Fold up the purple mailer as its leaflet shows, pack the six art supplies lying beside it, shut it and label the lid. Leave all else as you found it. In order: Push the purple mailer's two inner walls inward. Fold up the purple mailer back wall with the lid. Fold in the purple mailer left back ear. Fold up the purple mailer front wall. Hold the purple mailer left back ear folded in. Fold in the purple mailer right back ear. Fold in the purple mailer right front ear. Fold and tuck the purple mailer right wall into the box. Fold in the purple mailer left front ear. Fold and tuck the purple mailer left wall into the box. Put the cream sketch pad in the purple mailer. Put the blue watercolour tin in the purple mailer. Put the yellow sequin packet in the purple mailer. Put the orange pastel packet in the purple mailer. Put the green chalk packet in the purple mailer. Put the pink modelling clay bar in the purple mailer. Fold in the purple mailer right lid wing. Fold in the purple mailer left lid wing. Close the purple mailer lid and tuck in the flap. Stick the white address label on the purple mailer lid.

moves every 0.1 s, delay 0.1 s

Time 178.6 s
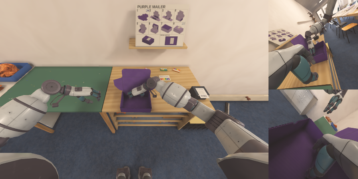C550 R506674379493597525401496489086t522505654i530611655m506611654e615616293 L425639344526596512410529468034t522469653i530414654m506414654e348603232 E500550

R500502523t500499500 L445497486501488491500
R501502522t500505500i500497500m500498500 L461498489501491494500
R501502522t500510500i500493500m500496500
R501503523t500515500i500490500m500495500 L497503500
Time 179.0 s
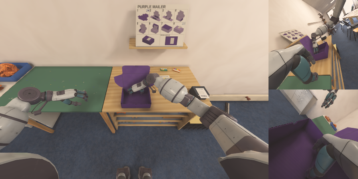C550 R506674389493597525401496488083t522506654i530609655m506610654e610615299 L408637341534592518419539457035t522470653i530414654m506414654e347600214 E500550

R500502525500499500500t500510500i500494500m500497500
R500502524t500502500i500501500m500501500
R500502522t500495500i500504500
R500502522500500499500t499493500i500505500
